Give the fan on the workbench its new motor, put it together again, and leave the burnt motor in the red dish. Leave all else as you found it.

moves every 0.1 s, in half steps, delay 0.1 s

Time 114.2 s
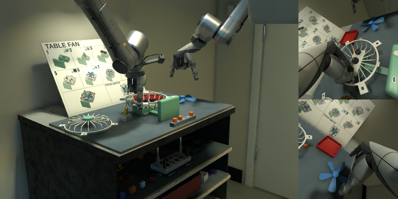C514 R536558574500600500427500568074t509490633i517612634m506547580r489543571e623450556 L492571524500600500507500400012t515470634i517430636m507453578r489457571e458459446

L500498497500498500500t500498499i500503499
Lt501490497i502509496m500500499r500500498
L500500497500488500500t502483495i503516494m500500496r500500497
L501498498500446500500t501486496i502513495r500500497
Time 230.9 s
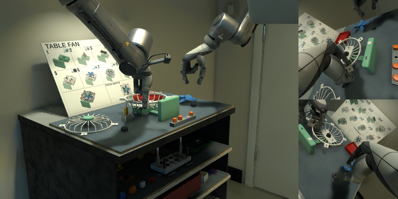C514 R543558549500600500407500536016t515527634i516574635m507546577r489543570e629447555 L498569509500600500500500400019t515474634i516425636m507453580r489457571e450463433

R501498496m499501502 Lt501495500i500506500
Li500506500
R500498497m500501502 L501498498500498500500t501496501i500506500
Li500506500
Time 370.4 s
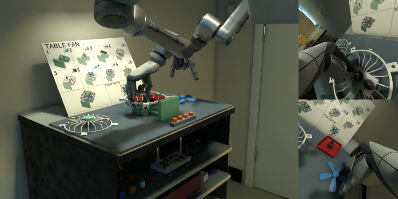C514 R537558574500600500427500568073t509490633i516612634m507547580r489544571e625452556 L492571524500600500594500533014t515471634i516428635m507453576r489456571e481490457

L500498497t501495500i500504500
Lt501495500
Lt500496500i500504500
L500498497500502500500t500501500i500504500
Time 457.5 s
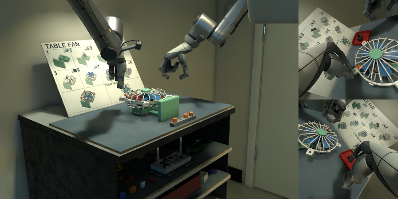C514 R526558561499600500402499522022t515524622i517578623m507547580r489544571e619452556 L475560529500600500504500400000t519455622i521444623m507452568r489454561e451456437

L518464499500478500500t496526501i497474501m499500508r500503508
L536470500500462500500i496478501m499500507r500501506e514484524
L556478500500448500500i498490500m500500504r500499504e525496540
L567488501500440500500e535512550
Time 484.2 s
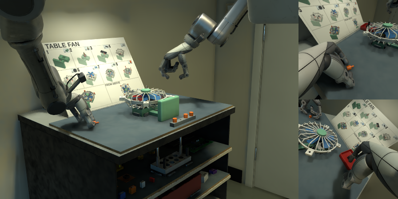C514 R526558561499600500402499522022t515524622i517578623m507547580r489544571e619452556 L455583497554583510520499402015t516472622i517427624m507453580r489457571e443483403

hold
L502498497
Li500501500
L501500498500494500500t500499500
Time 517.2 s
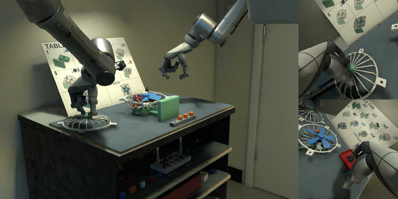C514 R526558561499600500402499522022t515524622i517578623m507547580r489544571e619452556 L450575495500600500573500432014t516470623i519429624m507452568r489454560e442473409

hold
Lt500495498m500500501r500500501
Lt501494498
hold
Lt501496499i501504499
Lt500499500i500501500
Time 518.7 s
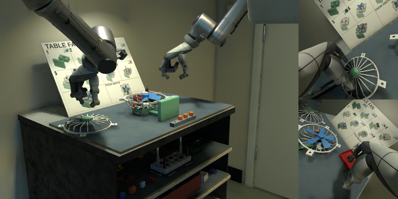C514 R526558561499600500402499522022t515524622i517578623m507547580r489544571e619452556 L452564497500600501573500432028t515480623i517419624m507453577r489456569e440466409

L586470562e528500582
L593488567r500500501e538508595
L590496564e543518591
L583498556e543520579
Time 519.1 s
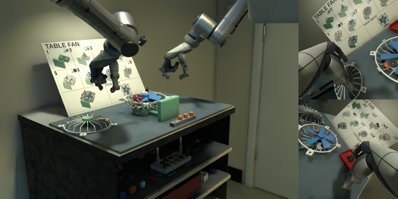C514 R526558561499600500402499522022t515524622i517578623m507547580r489544571e619452556 L468557509500600500573500432029t515481623i517418624m507453580r489456571e445464423

L565498543e536514561
L546498528
L525498514
hold
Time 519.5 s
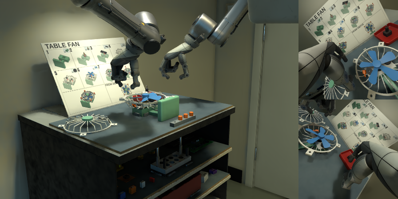C514 R527558561499600500402499522022t515524622i517578623m507547580r489544571e619452556 L483557519500600500573500432029t515481623i517418624m507453580r489457571e453467436

hold
hold
Lt500497501i500496501m499500501
Lt502483504i500482503m499501516r500501507
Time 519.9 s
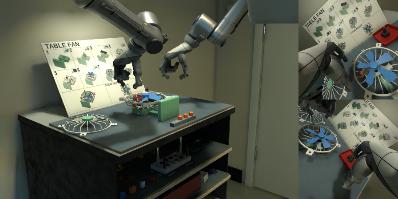C514 R526558561499600500402499522022t515524622i517578623m507547580r489544571e619452556 L484557520500600500573500432029t515481623i517418624m507453580r489457571e453468437

Lt507453502i503455499m497469549r498491536
Lt512431487i508441486m497412547r495447557
Lt513436477i511454482m499391514r492399533
Lt508461478i509474482m501419484r493399495
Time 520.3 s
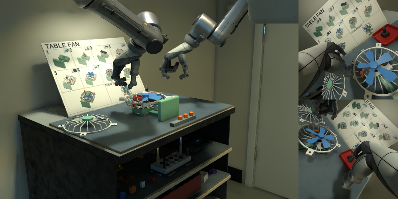C514 R527558561499600500402499522022t515524622i517578623m507547580r489544571e619452556 L484557520500600500573500432025t521438626i519372623m504421632r487446612e453468437

Lt504483486i505489490r498439475
Li502496497m500493495
Lt500501500i502506507m500525515r501507505
Lt499507500i502520518m500587513r503559525
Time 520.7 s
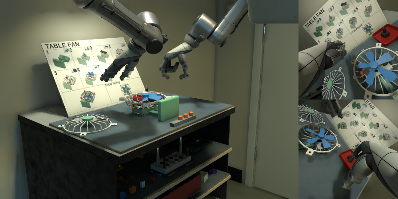C514 R527558561499600500402499522022t515524622i517578623m507547580r489544571e619452556 L484557520500600500573500432040t530398604i529345605m505340616r481344606e453468437

Lt498512499i502527520m501611470r507605498
Lt498514498i501526516m501581440r507597452
Lt498511500m501529447r500553438
Lt499506500i500508504r500511461
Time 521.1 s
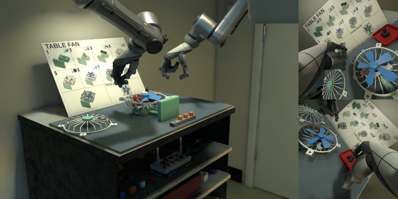C514 R527558561499600500402499522022t515524622i517578623m507547580r489544571e619452556 L484557520500600500573500432000t528408602i531373627m505455595r488449607e453468437

Lt500501498r502500488
Lt500501500r501499494
L499502489500514500500m500500497r500499495
L496508472500540500500
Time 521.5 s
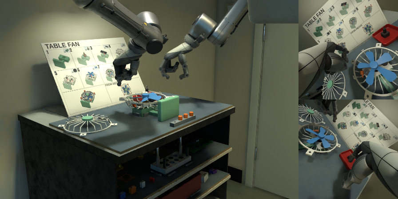C514 R527558561499600500402499522022t515524622i517578623m507547580r489544571e619452556 L484557520500600500573500432000t527414601i531381631m506457576r489460568e453468437

L495512458500564500500r500500499e464482442
L497512452500580500500m500500497e462474435
L497514452501588498500e466476436
L496518456500586497500
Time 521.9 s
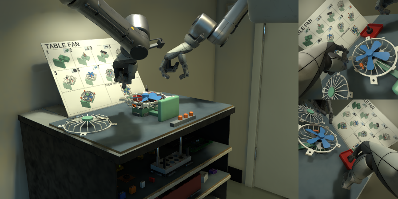C514 R526558561499600500402499522022t515524622i517578623m507547580r489544571e619452556 L483559513499600500539500408000t527414602i531381631m505457574r489460563e447464427

L495524464500570497500m501500497
L497534475500546497500
L498536486501522498500
L501530493501508498500
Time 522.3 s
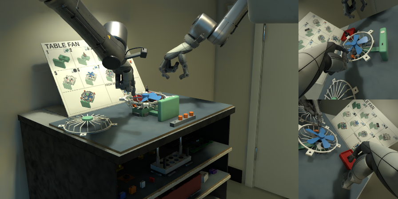C514 R526558561499600500402499522022t515524622i517578623m507547580r489544571e619452556 L482565506499600500490500401000t527414602i531381631m506456572r489460563e443463419

L502518497m500500497
hold
L501500498
hold
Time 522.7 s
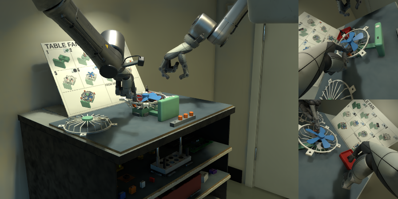C514 R526558561499600500402499522022t515524622i517578623m507547580r489544571e619452556 L482569505500600500486500401000t527414602i531381631m506456571r489460563e443467418

hold
L501502498
L501504498
L500504497
L496502495
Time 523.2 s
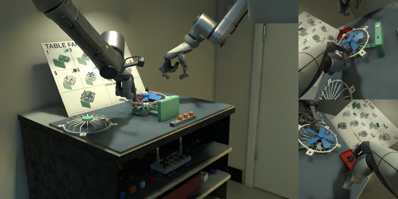C514 R526558561499600500402499522022t515524622i517578623m507547580r489544571e619452556 L482570505500600500486500401000t527414602i531381631m506456571r489460563e443468418

L495500494
L494500495i500501500
L494502495
L494504495i500502500
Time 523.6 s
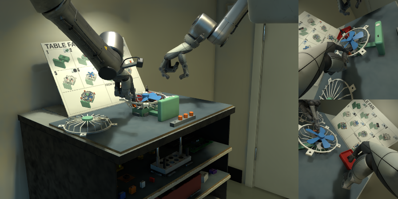C514 R526558561499600500402499522022t515524622i517578623m507547580r489544571e619452556 L481570505500600501486501401000t527414602i531380631m506456571r489460563e443468417

L494504495
L494506495i499503501
hold
L498504496
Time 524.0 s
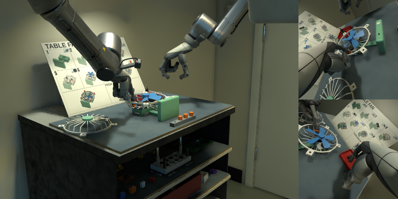C514 R527558561499600500402499522022t515524622i517578623m507547580r489544571e619452556 L480571504500600501486501401000t527414602i532379630m506456571r489460563e443469415

Li498503502
Li498504502
Li497505502
Li497506502
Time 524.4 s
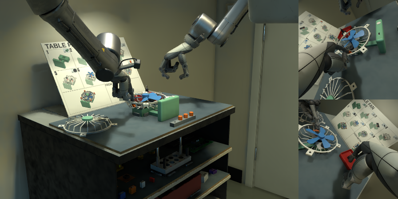C514 R526558561499600500402499522022t515524622i517578623m507547580r489544571e619452556 L480571504501600502486502401000t527414602i532379630m506456571r489460563e443469415

L498504496
L496502495
L495502494i498505502
L495498496i501500500
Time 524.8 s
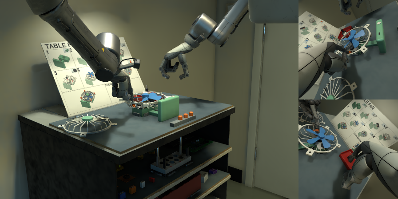C514 R526558561499600500402499522022t515524622i517578623m507547580r489544571e619452556 L479571504500600501486502401000t527414602i530383632m506456571r489460563e442469414

L496496495i501498500
L496496495i501498499
L496498495
hold
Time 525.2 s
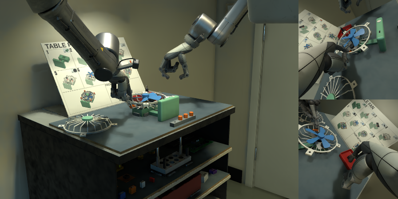C514 R526558561499600500402499522022t515524622i517578623m507547580r489544571e619452556 L478571503500600500486500401000t527414602i531381631m505456570r489460563e442468415

L498498496
hold
hold
L506494499
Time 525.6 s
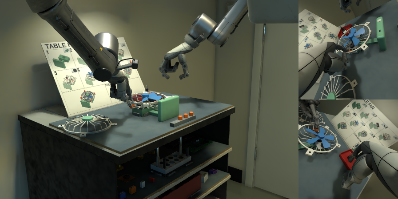C514 R526558561499600500402499522022t515524622i517578623m507547580r489544571e619452556 L478571503500600500486500401000t527414602i533380630m505456570r489460563e442468415

L512490501
L515492507
L515498509
L509502507
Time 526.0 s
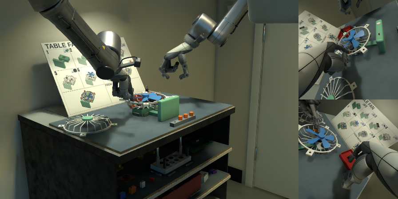C514 R526558561499600500402499522022t515524622i517578623m507547580r489544571e619452556 L480570504500600500486500401000t527414602i532381631m506456569r489460563e443467416

L506506502
L501506498
L498504496
L496502495
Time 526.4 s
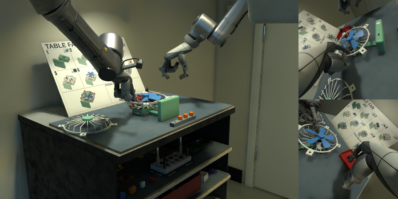C514 R526558561499600500402499522022t515524622i517578623m507547580r489544571e619452556 L481571505500600500486500401000t527414602i532381631m506456569r489460563e443469417

L496502495
L496502495i499501501
L496502495
L496504495
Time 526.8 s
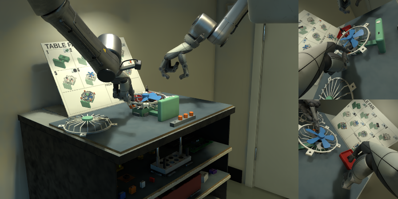C514 R526558561499600500402499522022t515524622i517578623m507547580r489544571e619452556 L480572504500600501486501401000t527414602i532379630m506456569r489460563e443469416

L496504495i499503501
L496504495i498504502
Li498505502
hold
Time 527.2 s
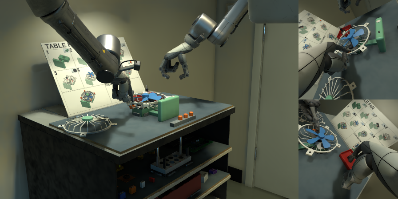C514 R527558561499600500402499522022t515524622i517578623m507547580r489544571e619452556 L479572504500600501486501401000t527414602i532378630m506456569r489460563e443470415

hold
L498504496i498506502
L498506493
L496508492i498507502e503494512
L495508494i498508503e503494512
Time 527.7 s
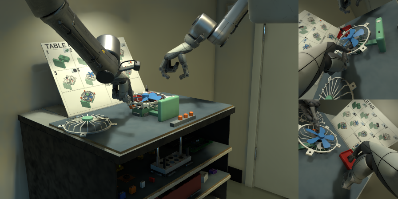C514 R527558561499600500402499522022t515524622i517578623m507547580r489544571e619452556 L479572504500600501486501401000t527414602i531379630m506456569r489460563e443471415

Le503498510
hold
Li497510504
hold
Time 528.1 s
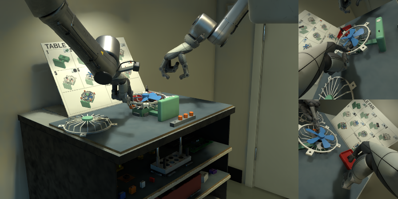C514 R527558561499600500402499522022t515524622i517578623m507547580r489544571e619452556 L479573504501600502486502401000t527414602i532378630m506456569r489460563e443470415

L499504494i497511504
L502496497
L507486501i498511504
L512488504i499509503
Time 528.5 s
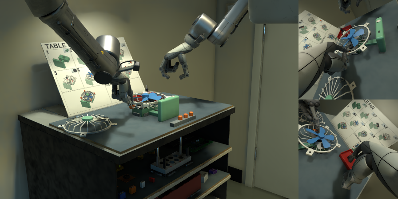C514 R527558561499600500402499522022t515524622i517578623m507547580r489544571e619452556 L479572504501600502486502401000t527414602i530381631m506456569r489460563e443470415

L512494507i501499500
L509500505i501498499
L504504501i502496499
L501508498i502497499
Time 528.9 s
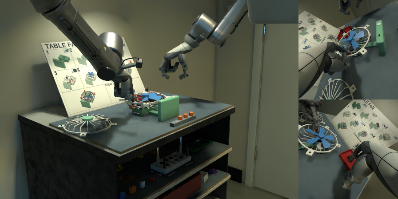C514 R526558561499600500402499522022t515524622i517578623m507547580r489544571e619452556 L481571505500600501486501401000t527414602i529387633m506456569r489460563e443468417

L500508497i502496498
L499506494i501497498
L496502495i501497498
L495500494i500498499
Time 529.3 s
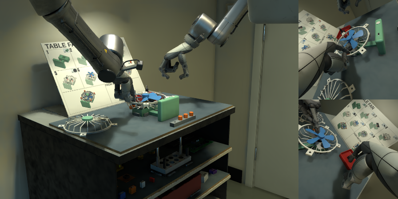C514 R526558561499600500402499522022t515524622i517578623m507547580r489544571e619452556 L481572505500600500486500401000t527414602i532381631m506456569r489460563e444470417

L495500494
L495500494
L495500494i499500500
L493500492
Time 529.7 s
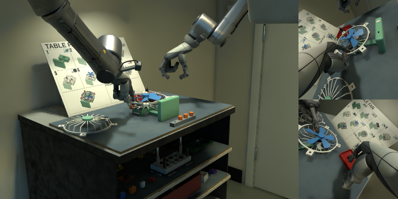C514 R526558561499600500402499522022t515524622i517578623m507547580r489544571e619452556 L480573504500600500486500401000t527414602i532378629m506456569r489460563e443470416

L493500492
hold
Li499503502
hold
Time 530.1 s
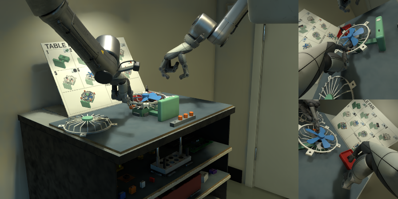C514 R526558561499600500402499522022t515524622i517578623m507547580r489544571e619452556 L479573503500600501486501401000t527414602i532376628m506456569r489460563e443470415

Li498505503
Li498507503
L503496500i498508504
L503492502i498508504
L503494502i499507503
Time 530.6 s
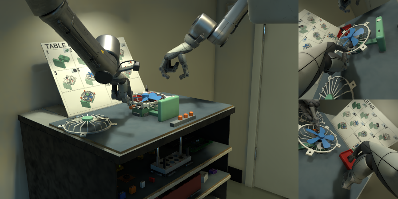C514 R526558561499600500402499522022t515524622i517578623m507547580r489544571e619452556 L479572504500600501486501401000t527414602i531378630m506456569r489460563e443469415

L502500501i500504501
L500504500i501499499
L501506498
L500506497i501498499
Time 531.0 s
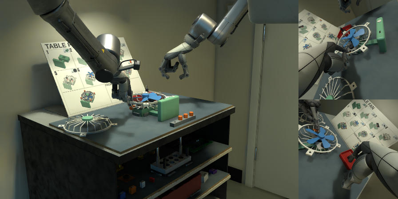C514 R526558561499600500402499522022t515524622i517578623m507547580r489544571e619452556 L479572504500600501486501401000t527414602i530384632m505456570r489460563e443469416

L500504497
L500502497
L500502497
L500504497
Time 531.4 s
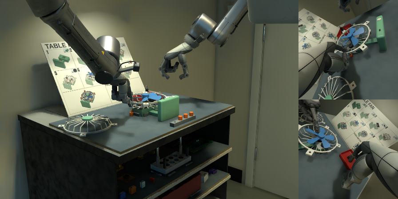C514 R526558561499600500402499522022t515524622i517578623m507547580r489544571e619452556 L479573504500600500486500401000t527414602i531381631m505456570r489460563e443470416

L500506497
hold
L500504497
hold
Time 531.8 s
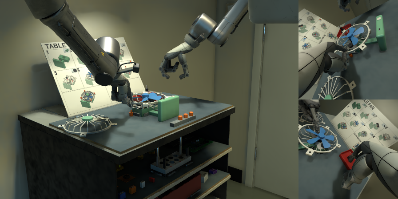C514 R526558560499600500402499522022t515524622i517578623m507547580r489544571e619452556 L479574504500600501486501401000t527414602i532381631m505456570r489460563e443471415

hold
Li499500500
hold
hold
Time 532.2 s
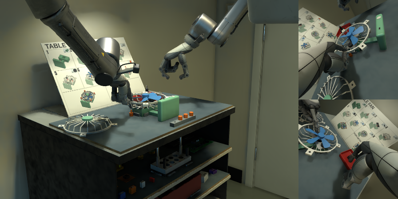C514 R527558561499600500402499522022t515524622i517578623m507547580r489544571e619452556 L479574504500600500486500401000t527414602i532382631m505456570r489460563e443471416

L500480497
L500464497
L500456497
L500456497500496500500
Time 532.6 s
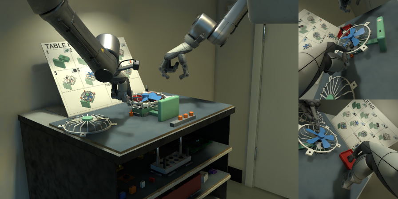C514 R526558561499600500402499522022t515524622i517578623m507547580r489544571e619452556 L478571504500600500486500401000t527414602i531381631m506456569r489460563e443468416

L498454499500482500500e496458505
L494452501500466500500e498468503
L482458504500446500500e501486506
L468470506498432499500
